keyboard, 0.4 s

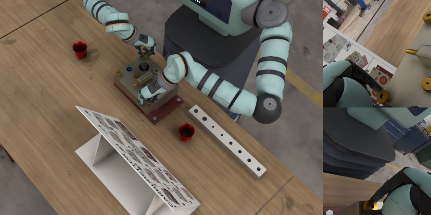R 16 1219 937, 0 100 0, 100 0 5, 7, tips 12 24 105, 13 51 105, 6 37 63. L 29 1222 735, 0 100 0, 91 0 42, 13, tips 12 -21 104, 13 -58 105, 5 -36 62. Base. Camera 2143, 5 86 50, 100 -6 0

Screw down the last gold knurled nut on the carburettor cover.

R> z6 thumb -10 -8 2 index 7 7 1 L> x1
